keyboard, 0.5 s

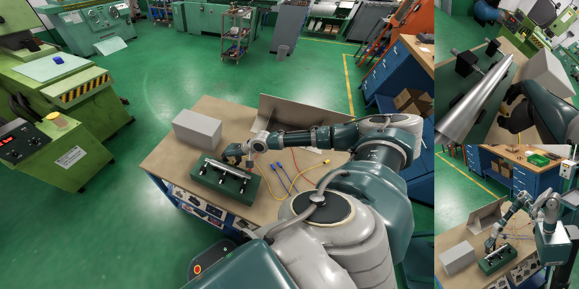R 70 638 378, -1 100 -1, -93 0 37, 31, tips 15 24 125, 24 70 125, 6 69 126, -10 40 64, -21 39 57. Base. Head -30 52. Camera 686, 0 79 61, 100 0 0

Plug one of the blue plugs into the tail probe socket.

> d6 r14 w10 k2 e1 j1 x1 ring 0 0 1 little 0 0 1
